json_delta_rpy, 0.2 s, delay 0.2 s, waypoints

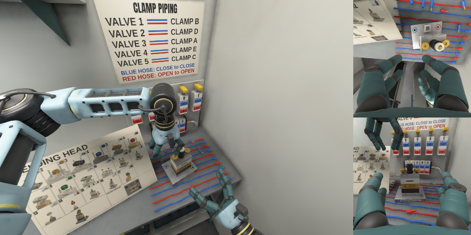R 357 -65 1011, 76 64 7, 64 -77 0, 112, tips 19 -66 131, 19 66 131, -19 66 131, -19 -66 131. L 407 93 1096, 0 1 -100, 56 -83 0, 39, tips 19 27 131, 19 -28 131, -19 -27 131, -19 28 131. Base. Camera 137 13 1478, 77 12 -62, 16 -99 0

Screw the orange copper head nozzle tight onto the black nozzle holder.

{"right": {"position": {"x": 0.3, "y": -0.5, "z": -0.1}, "rotation": {"roll": -0.2, "pitch": -0.4, "yaw": 0.3}, "thumb": {"thumb_x": 0.0, "thumb_y": 0.1, "thumb_z": 0.0}, "index": {"index_x": 0.0, "index_y": -0.1, "index_z": 0.1}, "middle": {"middle_x": 0.0, "middle_y": -0.1, "middle_z": 0.1}, "ring": {"ring_x": 0.0, "ring_y": 0.2, "ring_z": 0.1}}, "left": {"position": {"x": -11.8, "y": 6.5, "z": 4.3}, "rotation": {"roll": 0.0, "pitch": 0.0, "yaw": 19.2}, "grip": 0.36, "thumb": {"thumb_x": 0.0, "thumb_y": 0.6, "thumb_z": 0.0}, "index": {"index_x": 0.0, "index_y": 0.1, "index_z": 0.0}, "middle": {"middle_x": 0.0, "middle_y": -1.0, "middle_z": 0.0}, "ring": {"ring_x": 0.0, "ring_y": -0.4, "ring_z": 0.0}}, "base": {"forward": 0.5, "left": -0.6, "turn_left": 0.0}}
